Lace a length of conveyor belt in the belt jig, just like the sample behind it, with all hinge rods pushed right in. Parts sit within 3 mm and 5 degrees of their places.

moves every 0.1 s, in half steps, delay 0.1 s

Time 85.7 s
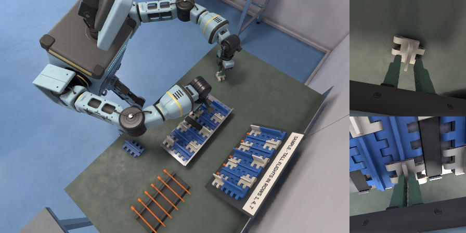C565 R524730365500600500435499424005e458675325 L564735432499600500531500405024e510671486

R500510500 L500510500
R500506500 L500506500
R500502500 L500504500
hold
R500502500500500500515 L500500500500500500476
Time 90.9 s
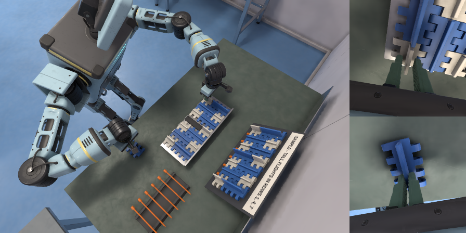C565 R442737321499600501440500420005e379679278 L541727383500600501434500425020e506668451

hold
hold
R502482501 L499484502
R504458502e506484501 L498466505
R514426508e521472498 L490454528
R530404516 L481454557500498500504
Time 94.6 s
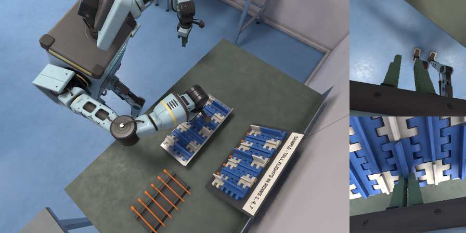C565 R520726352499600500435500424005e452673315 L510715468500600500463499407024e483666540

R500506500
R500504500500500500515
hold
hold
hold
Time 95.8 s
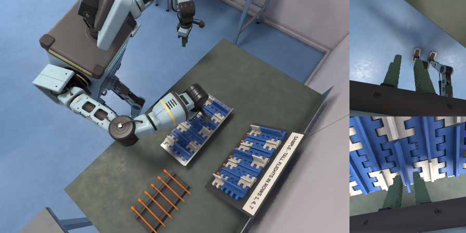C565 R518720348499600500435500424020e449670310 L510715468500600499463499407024e483666540

R445494392
R440508385500500500500
R435510385e416502429
R433510391
R431510390
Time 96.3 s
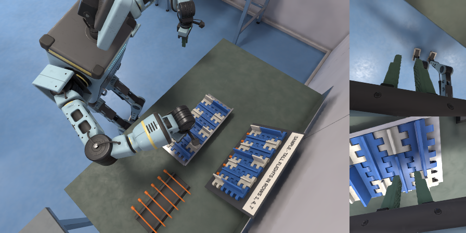C565 R502719319500600500435500424024e428671291 L510715468500600499463499407024e483666540

R431520395
R438530404
R451550423
R465564445
R481562469
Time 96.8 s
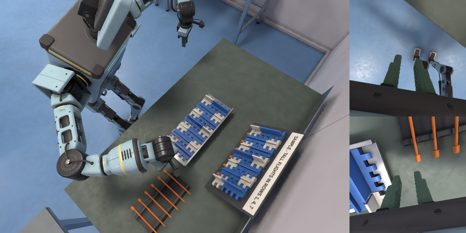C565 R486728294499600501435500424024e409676282 L510715468500600499463499407024e483666540

R494546489
R499524497
R500506500
hold
hold
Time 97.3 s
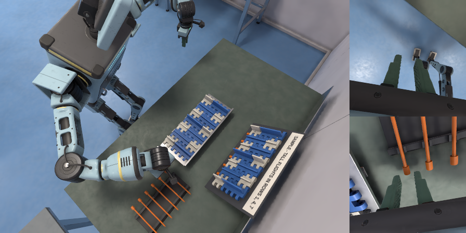C565 R484736292499600500435500424024e408679281 L510715468500600499463499407024e483666540

R500504500
R500510500
R500518500
R500524500
R500518500
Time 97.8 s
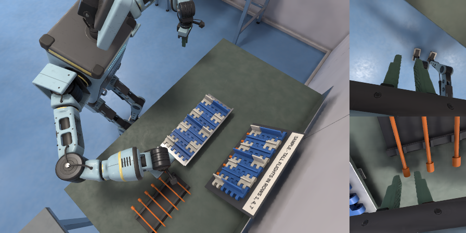C565 R484740292499600500435500424024e408680281 L510715468500600499463499407024e483666540

R500508500
R502502501
R502502501500500500476
R500500500
hold
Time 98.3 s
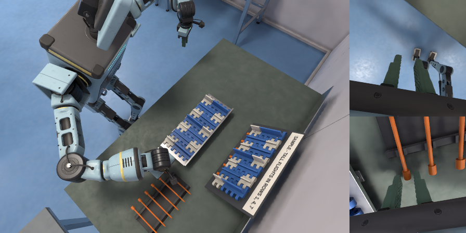C565 R485741292499600500435500424012e409680282 L510715468500600499463499407024e483666540

hold
hold
hold
R499486502
R495472506e495482498
R481470533500504500500
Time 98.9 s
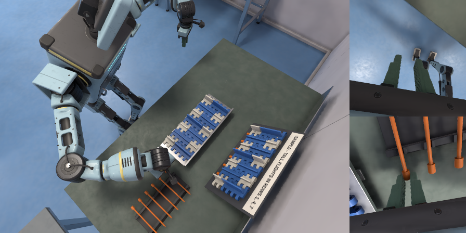C565 R484738292499600500435500424011e408679281 L510715468500600500463499407024e483666540

R463476562500510500500
R447486588500516500500
R436496607500520500500
R431500616502520501500
R430500618502520501500
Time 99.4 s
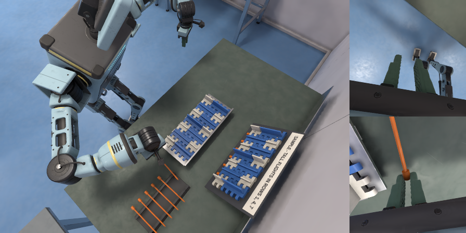C565 R470735316500600500425500434011e402678280 L510715468500600499463499407024e483667540

R430500618501520503500e514496504
R433500619501520503500e528494506
R444500624502522501500e554498516
R461502627502520501500e585502530
R493502628500508500500e618502551 Le498496499
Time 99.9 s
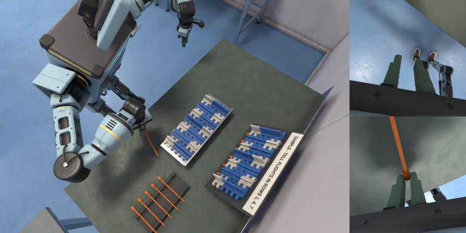C565 R454734349499600500413500450011e413677283 L510715468500600500463499407024e484667540

R528500629500494500500e636502572
R561500619502484501500e630502587
R581500609502480501500e614502593
R593500601503480499500e597500596
R594502599501480498500
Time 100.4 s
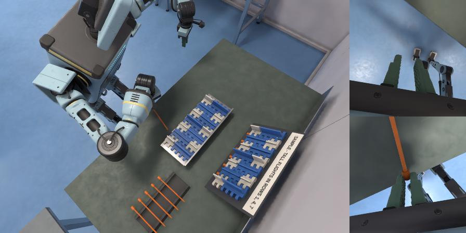C565 R469734379499600500420499440011e446678306 L510715468500600500463499407024e483666540

R596500600501480498500
R596500600501480498500
R594500595501480498500
R586500587501482498500
R566500567501486498500
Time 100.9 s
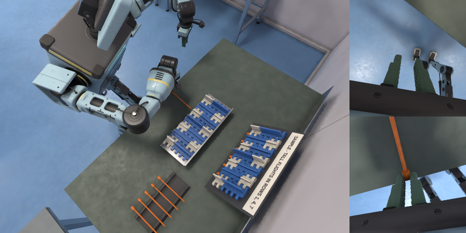C565 R494734405499600500432499427011e462678335 L510715468500600500463500407024e483666540

R543502541501492498500
R522502519
R507500503500498500500
hold
hold
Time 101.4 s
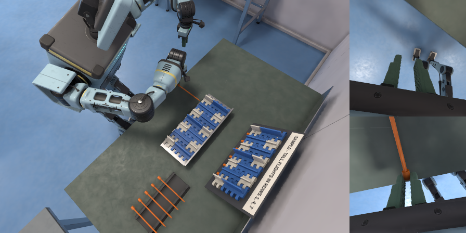C565 R499735411499600500435499424011e464678342 L510715468500600499463499407024e483666540

hold
hold
hold
R503500499
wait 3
R504500495
R510500492502498501500
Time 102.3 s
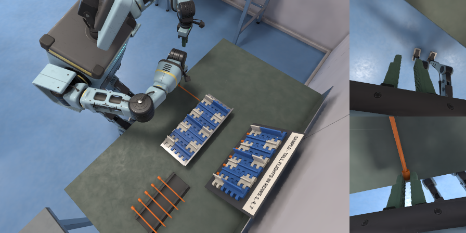C565 R500735410499600500435499424011e464678342 L510715468500600499463499407024e483666540

R515500485
R519500482
R525500478
R535500472
R542500464
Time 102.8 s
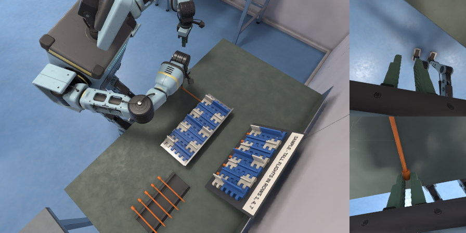C565 R506735405498600501436500423011e464678340 L510715468500600499463499407024e483666540

R549500459
R556500453
R558500449
R554500452
R553498456
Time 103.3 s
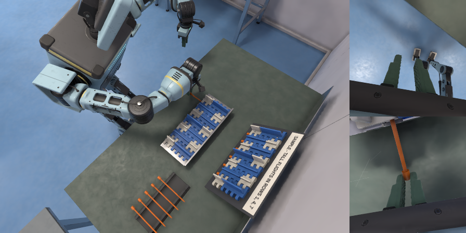C565 R519735394498600501436500423011e464678341 L510715468500600499463499407024e483666540

R545498463
R538500469
R525500478
R515500487
R507500494
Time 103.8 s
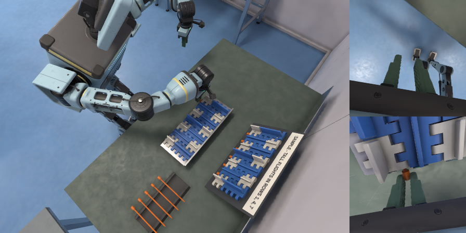C565 R529735385499600501436500423011e465678344 L510715468500600500463499407024e483666540

R503500497498500499514
R503500499498500499506
hold
hold
hold
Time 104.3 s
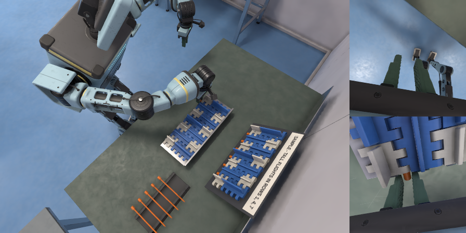C565 R530735385499600500436499423017e465678345 L510715468500600499463499407024e483666540

hold
R495484502
R485470500
R461462478
R438466452502500501507
R421476427
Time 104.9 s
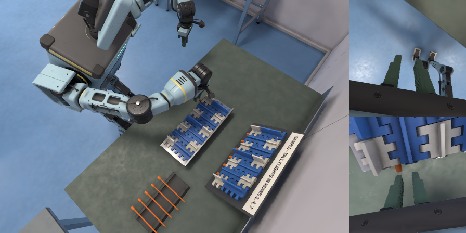C565 R523728380499600500436500423023e462675333 L510715468500600499463499407024e483666540

R410490412500500500500
R408500406
R407502404e422496390
R407504404
R408504402
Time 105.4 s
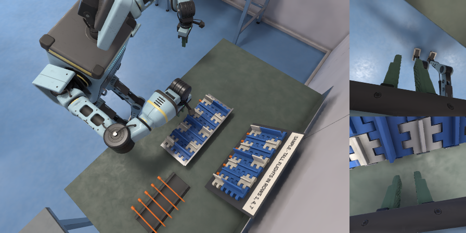C565 R498727355500600500436500423024e442674302 L510715468500600499463499407024e483666540

R412506399
R418504395
R430504387
R446504381
R462504374e411498464
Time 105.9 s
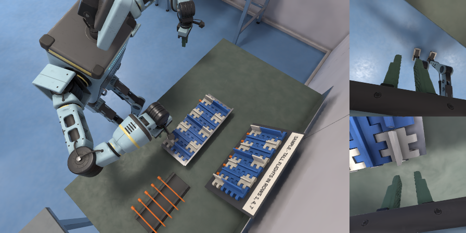C565 R479728327500600501436500423024e414676284 L510715468500600499463499407024e483666540

R479504370e424496475
R495504369500502500500e444500484
R504510373e469504491
R509518383
R508526403
